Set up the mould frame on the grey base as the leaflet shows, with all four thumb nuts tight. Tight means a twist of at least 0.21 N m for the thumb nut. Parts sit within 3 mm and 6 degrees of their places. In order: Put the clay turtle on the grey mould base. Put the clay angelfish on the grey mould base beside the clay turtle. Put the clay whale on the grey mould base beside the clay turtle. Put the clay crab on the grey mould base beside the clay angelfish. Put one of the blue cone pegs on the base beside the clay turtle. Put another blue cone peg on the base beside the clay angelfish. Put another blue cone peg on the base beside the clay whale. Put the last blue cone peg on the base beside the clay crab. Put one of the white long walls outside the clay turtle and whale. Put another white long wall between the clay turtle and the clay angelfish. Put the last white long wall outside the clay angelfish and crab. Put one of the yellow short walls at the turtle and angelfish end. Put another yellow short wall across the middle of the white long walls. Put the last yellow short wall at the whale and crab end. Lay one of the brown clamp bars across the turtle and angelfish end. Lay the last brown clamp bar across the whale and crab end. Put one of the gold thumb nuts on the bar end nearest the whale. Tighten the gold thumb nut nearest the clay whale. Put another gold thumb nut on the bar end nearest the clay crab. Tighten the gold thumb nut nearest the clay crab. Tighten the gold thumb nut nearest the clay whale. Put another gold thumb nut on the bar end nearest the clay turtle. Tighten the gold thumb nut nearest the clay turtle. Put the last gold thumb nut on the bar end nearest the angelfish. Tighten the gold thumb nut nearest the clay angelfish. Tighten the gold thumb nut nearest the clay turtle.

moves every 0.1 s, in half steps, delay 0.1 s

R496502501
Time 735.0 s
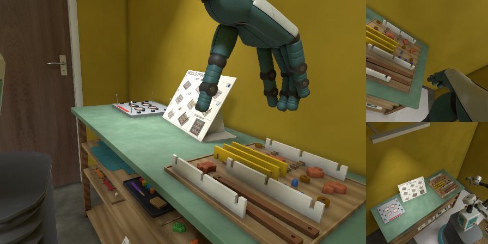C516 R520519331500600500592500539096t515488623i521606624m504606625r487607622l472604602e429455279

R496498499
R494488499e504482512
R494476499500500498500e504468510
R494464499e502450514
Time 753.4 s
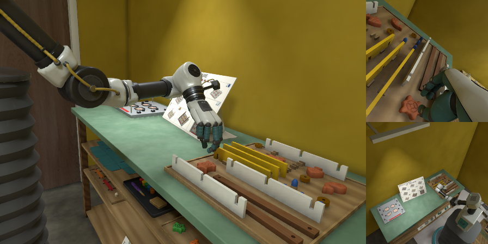C516 R522569421500600500555500416015t515531624i523561626m507562625r490540566l478539559e440526396

Rt500505500i500494500m500495500
Rt500505500i500494500m500495500
Rt500504500i500494500m500495500
Rt500505500i500495500m500495500
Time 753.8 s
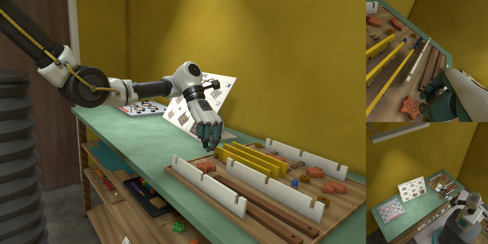C516 R522569421500600500555500416002t515537624i524553626m507555626r490540566l478539560e440526396

R496504499t500494500i500506500m500508500
R496522499500502500500t500481500i501521500m500521500
R496542499500504500500t500477500i501524500
R496552501i500519500m500515500
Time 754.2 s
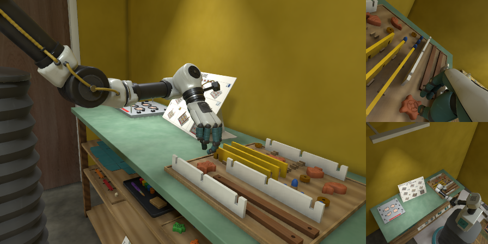C516 R522573421500600500554500416033t515522625i524570626m507571626r490540566l478539560e440526396

R496544501i499509499
R496526499
hold
hold
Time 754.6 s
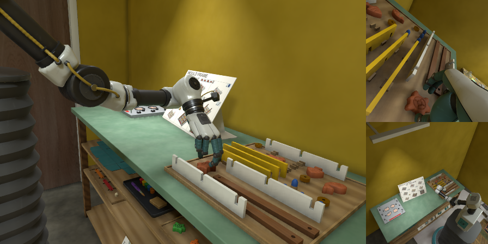C516 R522580421500600500553500415049t515514625i523579625m507578626r490540566l478539560e440526397

hold
R496502499
R496510501500502500500
R496520501
R496522501
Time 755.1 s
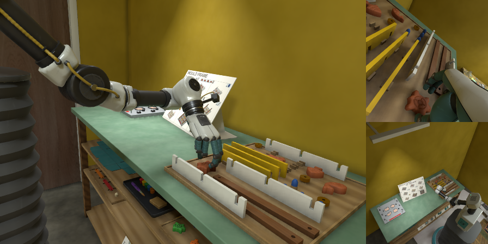C516 R522582421500600500552500415049t515514625i523579625m507578626r490540566l478539560e441525397

R496520499
hold
hold
hold
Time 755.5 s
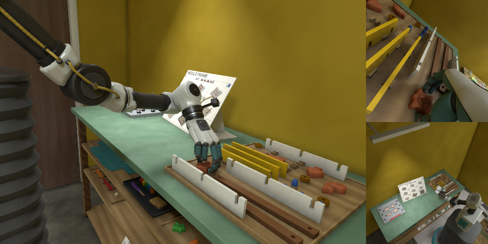C516 R521584421500600500552500415049t515514625i523579625m507578626r490540566l478539560e441525397

R498500498
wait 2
Rt500506500i500495500m500494500
hold
Rt500506500i500495500m500494500
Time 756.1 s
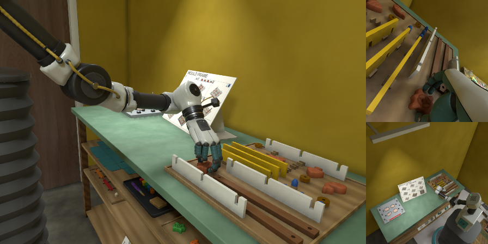C516 R522584421500600500552500415039t515519625i523575625m507573626r490540566l478539560e441525397

Rt500505500i500495500m500494500
Rt500504500i500495500m500494500
Rt500500499i500495500m500499499
Ri500495500
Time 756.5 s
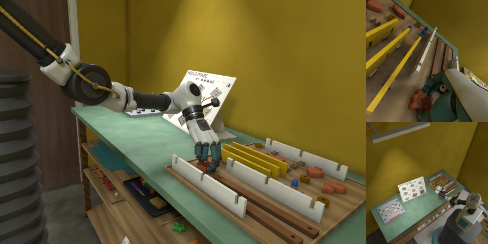C516 R522584421500600500552500415034t516521625i523570625m507570626r490540566l478539560e441525397

Rt500505499i500499500m499496499
Rt500513498i500498499m499493498r500500498l501500498
Rr500500497
Rt500513498i500496499m500493498l501500497
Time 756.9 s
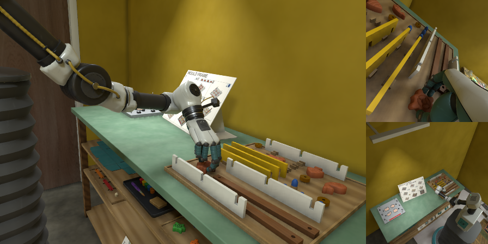C516 R522584421500600500552500415032t516522624i523569625m506570625r490540564l479539558e441525397

R496496499m500492498r500500497
R496482499r500500497l501500497
R496464499r500500497
R496448501t500513498r500500497l500500498
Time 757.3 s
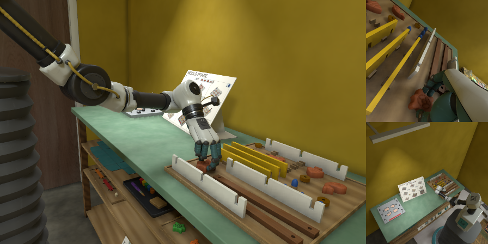C516 R522581421500600500552500415032t515522624i524569625m507570626r490540561l480539555e440525397

R496440501t500513497i499495499r500500497l500500498
R498444498t501515497i499494499m499491498l500500498
R498458498t501517496m499490497r499501498l500501498
R498476498i500493498
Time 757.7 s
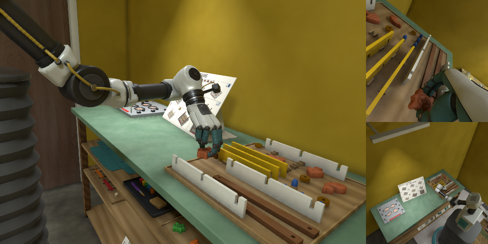C516 R522570421500600500552500415031t516523624i523569625m506569626r490540557l479540552e440526397

Rt501517496
Rr500501499l500501499
hold
hold
Rr500502499 B501501503
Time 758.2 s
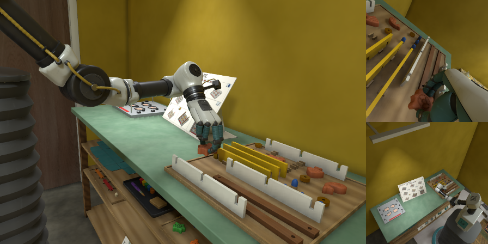C516 R522569421500600500552500415031t516523624i523568625m506569626r490541556l478541551e440525397

B505503511
B511506522
B517510534
R498502502 B522514546
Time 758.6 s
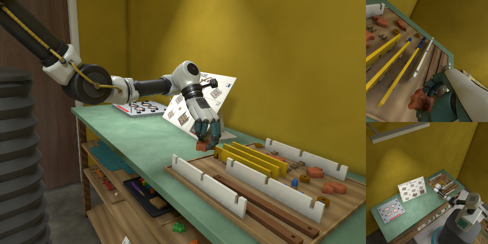C516 R520569434500600500557500418031t516523624i523568625m506569626r490543556l478541551e441525406

B527517556
B530519564
B534521572
B535523577
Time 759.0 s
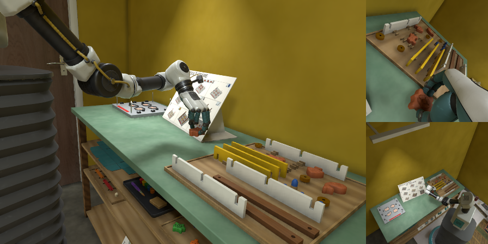C516 R513570476500600500571500429031t516523624i523568625m506569626r490543556l478541551e439525433

B536525580
B537526582
B538526583
B537524580
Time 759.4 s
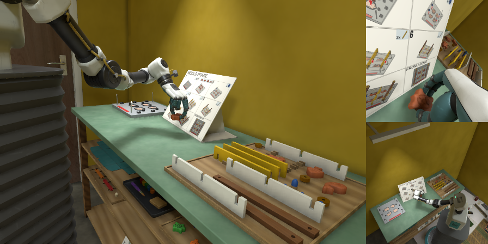C516 R487570532500600500587500450031t516523624i523568625m506569626r490543556l478541551e430524468

B535523575
B533521570
B529519562
B525516553
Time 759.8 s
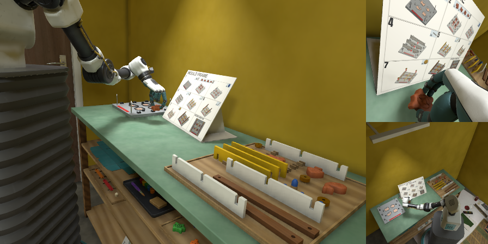C516 R460570568500600500595500468031t516523624i523568625m506569626r490543556l478541551e415524496

B520512542
B515508531
Rt500517496l500501500 B509505519
hold
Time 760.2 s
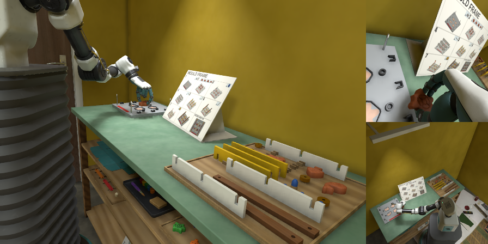C516 R448570580500600500597500475031t516523624i523568625m506569626r490543556l478542551e406524507

hold
hold
hold
hold
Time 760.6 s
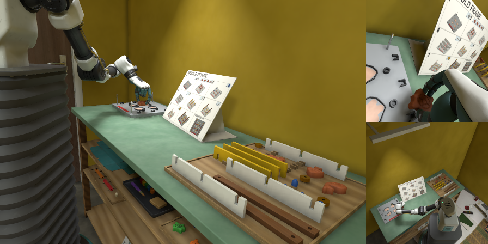C516 R447569580500600500597500475031t515523624i523568625m506569626r490543556l478542551e406524508

hold
hold
R495500507500490500500
R491500518500480500500
R486500529500470500500
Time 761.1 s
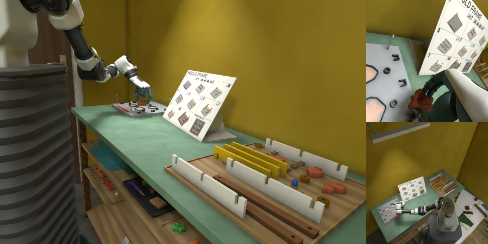C516 R447569581500600500598500479031t515523624i523568625m506569626r490543556l478542551e406524508

R485500533502464500500
R483500535502460500500
R483502535500458500500
R484500537500458500500
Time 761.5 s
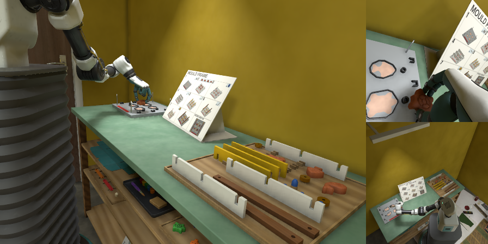C516 R444570589500600500600500508031t515523624i523568625m506569626r490543556l478542551e405524508

R484500537502460500500
R483500535502460500500
R483502535502460500500
R483508535502460500500
